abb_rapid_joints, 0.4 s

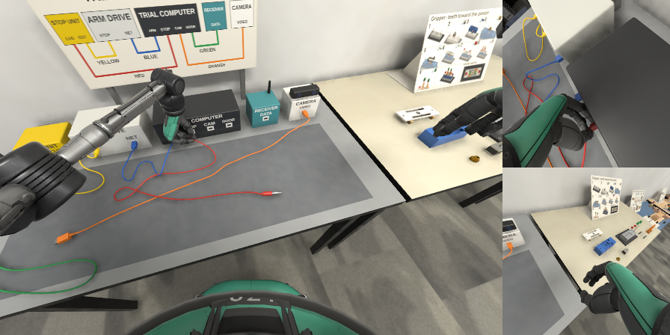R joints 58 102 -50 123 77 -69 80, 417 -407 238, 5 32 -95, 68 -70 -20, 19, tips 17 49 121, 21 82 126, 4 83 125, -10 40 66, -21 39 59. L joints 64 28 -58 62 52 -94 135, 601 213 43, 19 -45 -87, 26 -83 49, 0, tips 13 -38 124, 29 -56 125, 6 -49 125, -10 -43 56, -22 -42 51. Torso joints 281. Base. Head 0 49. Camera 111 -1 527, 60 0 -80, 0 -100 0
T_ROB_R: MoveAbsJ [58.2,101.8,-50.0,123.3,77.0,-69.3,80.0], vmax, fine, tool0;
T_ROB_R: g_MoveTo 18.7;
T_ROB_R: Set_thumb [16.8,48.8,121.0];
T_ROB_R: Set_index [21.0,82.3,125.6];
T_ROB_R: Set_middle [4.1,82.8,125.3];
T_ROB_R: Set_ring [-10.1,40.1,66.2];
T_ROB_R: Set_little [-21.0,39.4,59.2];
T_ROB_L: MoveAbsJ [63.7,27.7,-57.9,62.3,51.7,-94.2,135.3], vmax, fine, tool0;
T_ROB_L: g_MoveTo 0.0;
T_ROB_L: Set_thumb [13.3,-38.0,123.8];
T_ROB_L: Set_index [29.5,-55.6,125.3];
T_ROB_L: Set_middle [6.5,-48.8,125.1];
T_ROB_L: Set_ring [-10.1,-43.2,55.8];
T_ROB_L: Set_little [-21.8,-41.6,51.1];
Set_torso [281.2];
Set_base [0.0,0.0,0.0];
Set_head [0.0,48.6];

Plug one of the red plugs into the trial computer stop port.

T_ROB_R: MoveAbsJ [58.2,102.0,-50.2,123.4,77.1,-69.0,79.9], vmax, fine, tool0;
T_ROB_R: g_MoveTo 18.9;
T_ROB_R: Set_thumb [16.4,48.2,120.9];
T_ROB_R: Set_index [21.0,82.4,125.6];
T_ROB_R: Set_middle [4.1,83.0,125.9];
T_ROB_R: Set_ring [-10.2,40.2,65.3];
T_ROB_R: Set_little [-21.5,39.5,58.5];
T_ROB_L: MoveAbsJ [63.1,30.0,-59.0,66.9,52.4,-93.9,137.9], vmax, fine, tool0;
T_ROB_L: Set_thumb [20.0,-72.7,105.6];
T_ROB_L: Set_index [19.9,-38.3,117.1];
T_ROB_L: Set_middle [3.9,-32.6,114.9];
T_ROB_L: Set_ring [-10.2,-43.5,55.5];
T_ROB_L: Set_little [-21.3,-41.1,51.5];
Set_base [0.8,0.1,0.0];
Set_head [-0.1,48.5];
